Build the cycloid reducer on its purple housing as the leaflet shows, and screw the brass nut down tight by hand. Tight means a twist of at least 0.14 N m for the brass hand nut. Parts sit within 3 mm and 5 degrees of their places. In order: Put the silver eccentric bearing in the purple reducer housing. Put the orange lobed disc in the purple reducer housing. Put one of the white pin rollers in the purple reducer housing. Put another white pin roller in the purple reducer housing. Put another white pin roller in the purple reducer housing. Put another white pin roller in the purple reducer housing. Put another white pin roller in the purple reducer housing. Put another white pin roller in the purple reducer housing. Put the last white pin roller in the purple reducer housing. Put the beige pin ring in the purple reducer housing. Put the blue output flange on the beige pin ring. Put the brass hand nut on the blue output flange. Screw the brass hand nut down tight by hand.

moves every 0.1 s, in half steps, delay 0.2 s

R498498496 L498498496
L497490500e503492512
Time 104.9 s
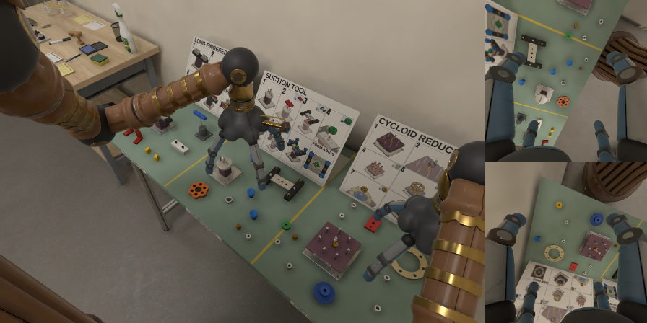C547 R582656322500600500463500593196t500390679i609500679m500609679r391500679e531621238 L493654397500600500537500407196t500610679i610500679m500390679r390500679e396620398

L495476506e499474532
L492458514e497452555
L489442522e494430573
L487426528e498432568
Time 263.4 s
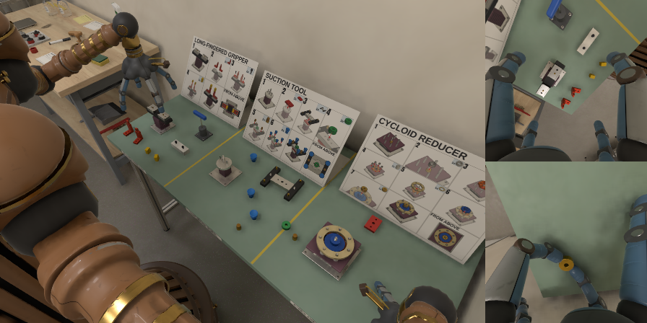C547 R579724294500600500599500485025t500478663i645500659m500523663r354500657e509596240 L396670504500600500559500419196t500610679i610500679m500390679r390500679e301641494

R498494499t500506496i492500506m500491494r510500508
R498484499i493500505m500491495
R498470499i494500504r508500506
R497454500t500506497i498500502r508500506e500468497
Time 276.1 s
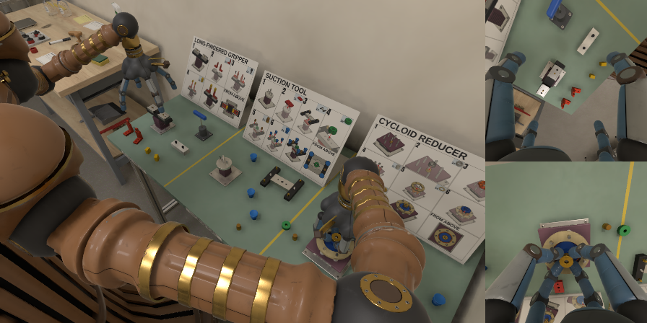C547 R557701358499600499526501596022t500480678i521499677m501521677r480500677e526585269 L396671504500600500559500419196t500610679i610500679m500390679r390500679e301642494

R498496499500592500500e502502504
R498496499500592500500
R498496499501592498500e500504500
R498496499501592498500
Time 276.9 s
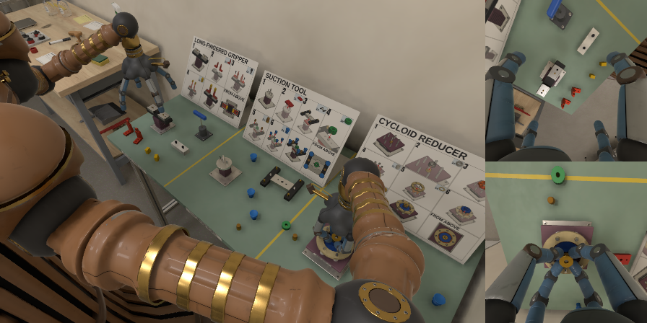C547 R557701357499600500599501487022t500480678i521499677m500521677r480500677e526586268 L396671504500600500559500419196t500610679i610500679m500390679r390500679e301642494

R498496499500592500500i483502491m497482490r518497490
R498496499500592500500e502506504
R498496499501592498500
R498498499501592498500e500504500
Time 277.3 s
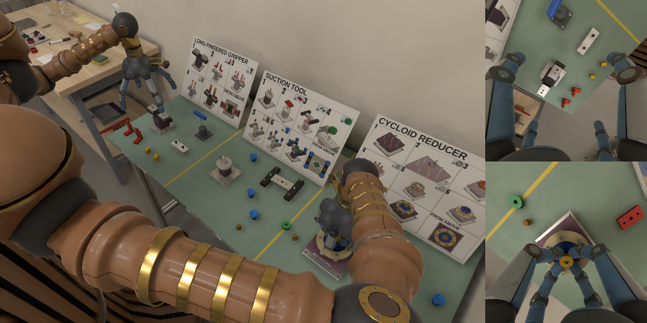C547 R557701358500600501567501425022t500480678i521500677m500521677r480499677e526587267 L396670504500600500559500419196t500610679i610500679m500390679r390500679e301641494

R498496499500576500500
R498496499500538500500
hold
Rt500511494i486501493m499484492r516499491
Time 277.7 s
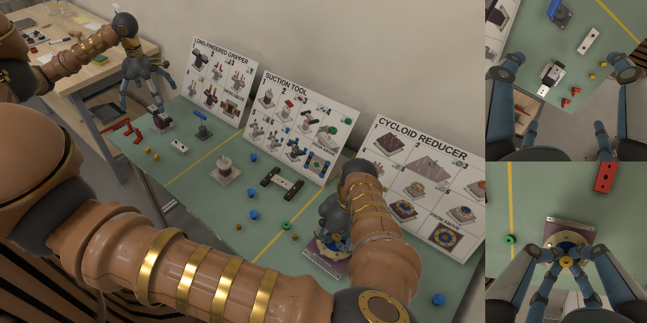C547 R557701358500600501520501402022t500480678i521500677m499521677r479499677e525588266 L396671504500600500559500419196t500610679i610500679m500390679r390500679e301641494

Rt500508496i490501495m499488494r512499493
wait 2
R497496498
R497494498
hold
Rt500509495i489500494m499487493r513499493
hold
Rt500508496i491500495m499489495r511499494
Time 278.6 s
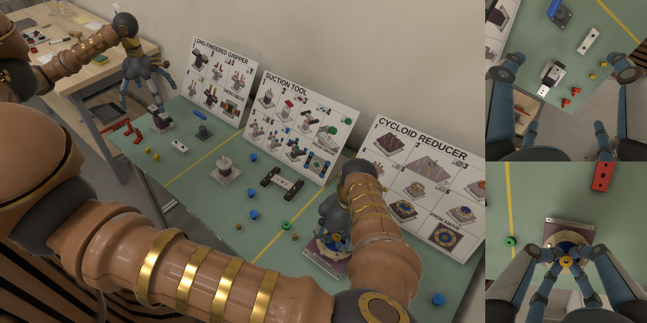C547 R557701358501600501520501402023t500479678i521500678m500521677r479499677e525588266 L396671504500600500559500419196t500610679i610500679m500390679r390500679e301641494

R498494499t500503498i496500498m500496498r504500498
R498492499t500499500i500501500m500501500r499500500
Rt500499500i501500500m500501500r499500500
R500494497500496500500t500498500i502500500m500502500r498500500
R500496497500464500500
R498498499500428500500i502500500e503498507
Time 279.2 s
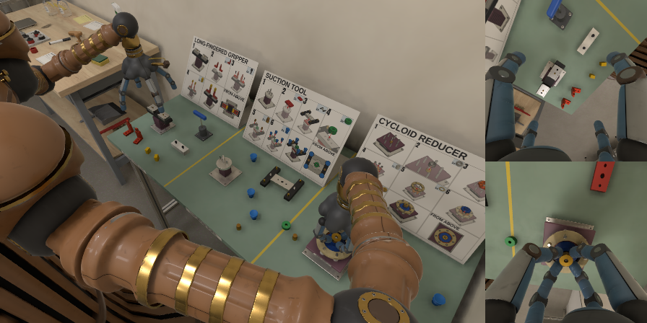C547 R557700357501600501522501402027t500477679i523500678m500523678r477499678e525588266 L396671504500600500559500419196t500610679i610500679m500390679r390500679e301641494

R498500499500410500500i501500500
R498498499500408500500r501500500e505496511
R498498499500408500500t500498500m500501500r499500500
R498500499500408500500i501500500e505498511
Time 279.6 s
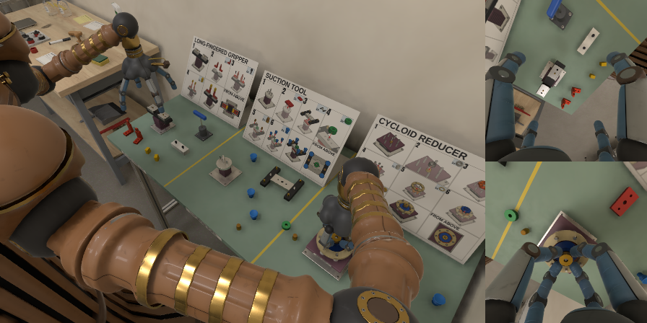C547 R557700357500600501575501434029t500476678i524500678m500524678r476499678e525587266 L396670504500600500559500419196t500610679i610500679m500390679r390500679e301641494

R498502499500408500500
R500498500500408500500t500499500i501500501m500501501r498501501e503498510 Le502498504
R498498499500408500500i501500501m500502501
R498498499500408500500e503498507
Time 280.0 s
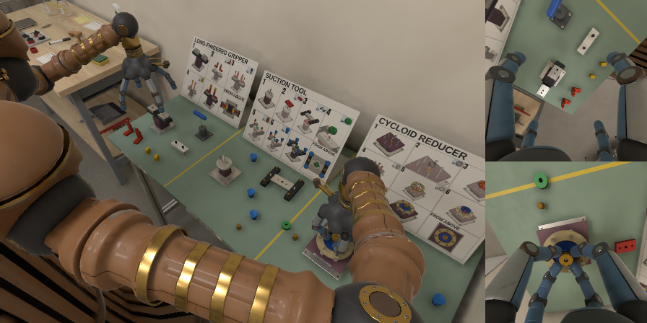C547 R557700357499600501600501499032t500474678i525500678m500525678r475499678e526586267 L396671504500600500559500419196t500610679i610500679m500390679r390500679e301641494

R498498499500408500500i501500500
R498498499500408500500e505498514
R498498499500408500500
R498498499500408500500e505500511
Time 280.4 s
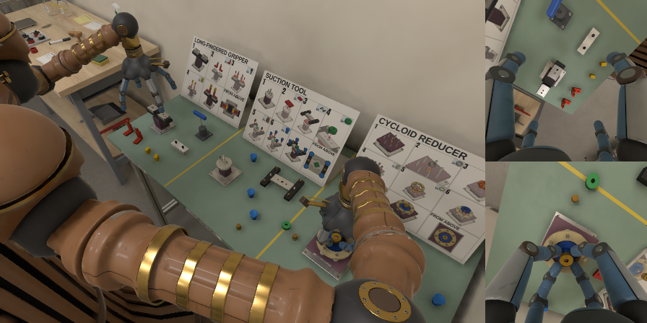C547 R557700357499600500576501565033t500474678i526500679m500527679r474500678e526585268 L396671504500600500559500419196t500610679i610500679m500390679r390500679e301641494

R498498499500408500500
R498498499500408500500e503498507
R498500499500408500500e503496507
R499498502500408500500
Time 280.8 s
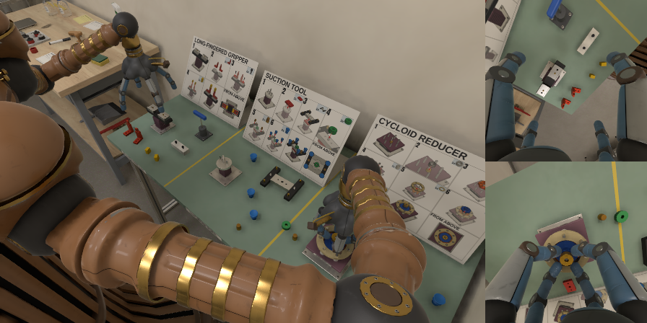C547 R557700357499600499514501599033t500474678i527500679m500527679r474500678e526585269 L396671504500600500559500419196t500610679i610500679m500390679r390500679e301641494

R498498499500408500500e503500507
R497500498500408500500e503496507
R498496499500408500500
R498498499500408500500e503494507
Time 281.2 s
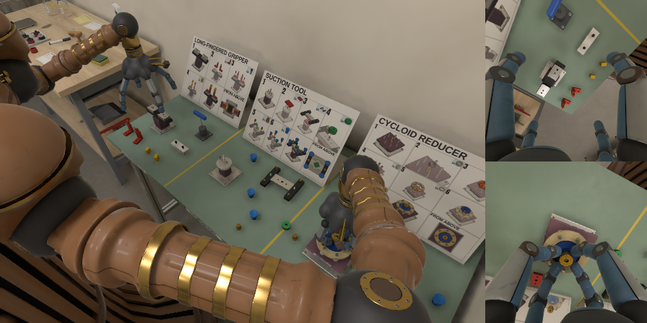C547 R557700358499600499446501584033t500474678i527500679m500527679r474500678e527584269 L396671504500600500559500419196t500610679i610500679m500390679r390500679e301641494

R498500499501408498500
R498498499501408498500e500498500
R498498496500408500500
R500498497500408500500e503500507
